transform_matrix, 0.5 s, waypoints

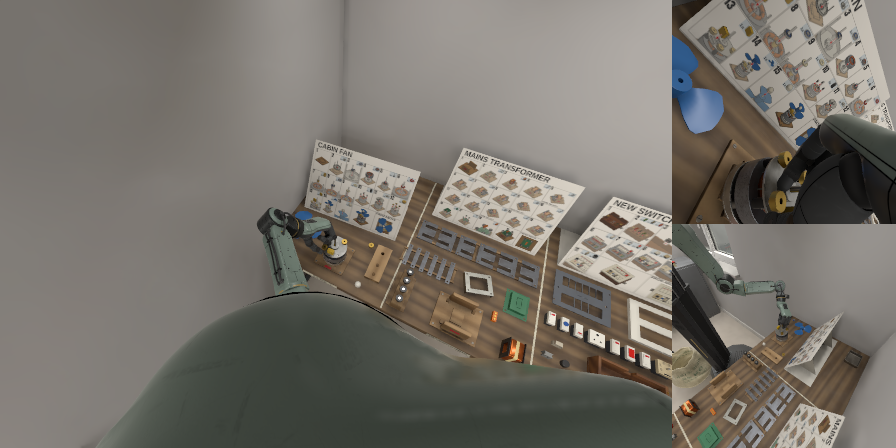R 566 -122 107, -37 -23 -90, 53 -85 0, 13, tips 20 33 148, 21 78 150, 8 52 89, -13 48 80. Base. Head -17 57. Camera 97 -21 1001, 52 -16 -84, -30 -95 0
matrix: 0.765 0.527 -0.369 0.566 0.475 -0.850 -0.228 -0.122 -0.434 -0.001 -0.901 0.107; gripper: 0.013; thumb: 0.020 0.033 0.148; index: 0.021 0.078 0.150; middle: 0.008 0.052 0.089; ring: -0.013 0.048 0.080
base: 0.000 0.000 0.000
head: -0.302 1.001

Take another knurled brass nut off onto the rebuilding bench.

matrix: 0.788 0.478 -0.387 0.565 0.430 -0.878 -0.210 -0.123 -0.440 -0.001 -0.898 0.108; gripper: 0.000; thumb: 0.019 0.041 0.149; index: 0.022 0.070 0.150; middle: 0.008 0.052 0.090
